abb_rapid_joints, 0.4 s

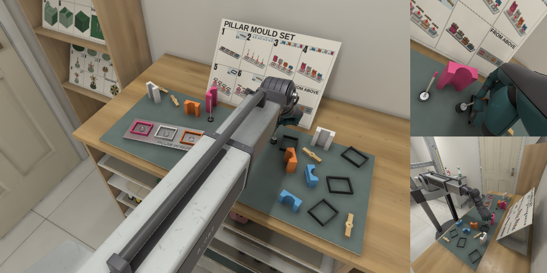R joints -14 84 140 -7 -53 14, 740 166 80, -9 0 -100, 99 4 -9, 0, tips 18 39 103, 20 53 102, 6 33 78, -8 30 71, -17 31 63. Torso joints 708. Base. Camera 158 -107 710, 46 49 -74, 70 -71 -3
MoveAbsJ [-13.6,83.7,140.4,-7.3,-52.8,14.4], vmax, fine, tool0;
g_MoveTo 0.0;
Set_thumb [17.6,39.0,103.4];
Set_index [20.1,53.0,102.2];
Set_middle [6.3,33.1,77.9];
Set_ring [-8.0,29.7,70.8];
Set_little [-17.3,30.6,63.0];
Set_torso [708.4];
Set_base [0.0,0.0,0.0];

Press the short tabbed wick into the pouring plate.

MoveAbsJ [-13.6,85.2,138.1,-7.1,-54.4,14.1], vmax, fine, tool0;
Set_thumb [18.0,41.8,102.1];
Set_index [20.5,51.1,101.0];
Set_middle [6.2,32.8,78.3];
Set_ring [-8.2,29.5,69.8];
Set_little [-16.7,30.7,63.5];
Set_base [0.1,0.0,0.0];
